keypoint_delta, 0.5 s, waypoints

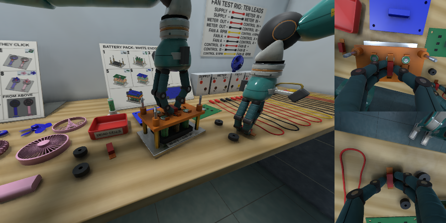R 241 184 288, 0 100 0, -83 0 -55, 17, tips 0 -18 145, 12 16 146, -12 16 146. L 14 110 274, 0 100 0, 83 0 56, 11, tips 0 14 146, 12 -14 147, -12 -13 147. Head -6 25. Camera 201, 0 42 91, 100 0 0

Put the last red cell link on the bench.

R472419498530500540470500462t500473500i500528500m500527500 L497466499491501494509501506t500488495i500509496m500510496
